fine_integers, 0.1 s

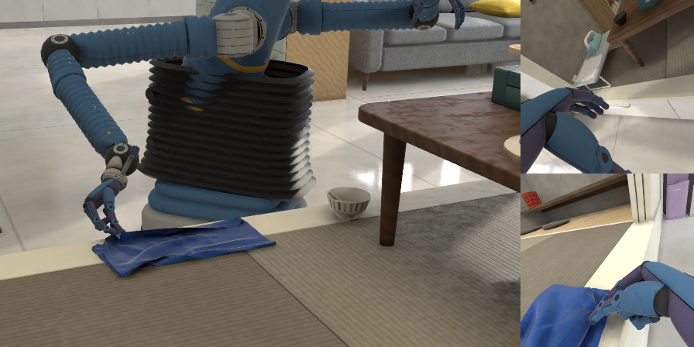R 131 -1036 30, 66 -51 -55, -64 -77 -5, 0, tips 16 31 144, 15 46 142, 6 37 68, -9 36 58. L 703 -28 427, 0 0 -100, -100 0 0, 116, tips 15 27 139, 23 -111 142, 6 -111 142, -10 -112 137. Camera 991 -2520 749, -31 90 -32, 94 33 2
13126,-103573,2993,23796,-8936,13184,0,1584,3098,14398,1495,4568,14188,632,3677,6844,-892,3587,5788,70276,-2780,42662,22202,-22196,3,11620,1518,2683,13881,2302,-11088,14217,602,-11090,14208,-1048,-11159,13743

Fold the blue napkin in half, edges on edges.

12962,-103505,2827,23620,-8847,13409,13,1535,3965,14424,1609,3776,13873,657,3623,6632,-890,3563,5821,70310,-2796,42630,22203,-22192,-12,11620,1518,2683,13881,2302,-11088,14217,602,-11090,14208,-1048,-11160,13743
